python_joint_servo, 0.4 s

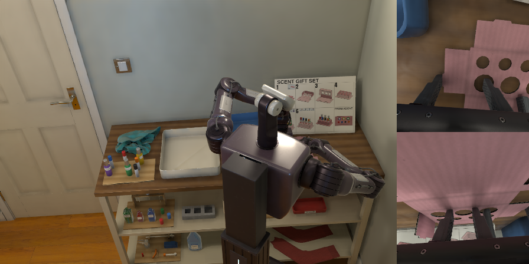R joints 52 24 -76 96 -33 -45 83, 542 78 18, 57 40 -72, -58 81 0, 31. L joints 101 29 -122 90 -62 9 7, 512 159 13, 1 -2 -100, 60 -80 2, 68. Torso joints 681. Base. Camera -945 -507 1440, 60 49 -63, 58 -81 -9
right.servo_j([0.903, 0.421, -1.323, 1.675, -0.578, -0.793, 1.448])
right.gripper.move(0.031)
left.servo_j([1.757, 0.513, -2.137, 1.573, -1.077, 0.161, 0.131])
left.gripper.move(0.068)
torso.move(0.681)
base.move(0.000, 0.000, 0.000)

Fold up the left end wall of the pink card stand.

right.servo_j([0.899, 0.412, -1.328, 1.656, -0.590, -0.786, 1.448])
left.servo_j([1.759, 0.507, -2.125, 1.564, -1.072, 0.168, 0.130])
left.gripper.move(0.067)
torso.move(0.680)
base.move(0.000, 0.000, 0.001)
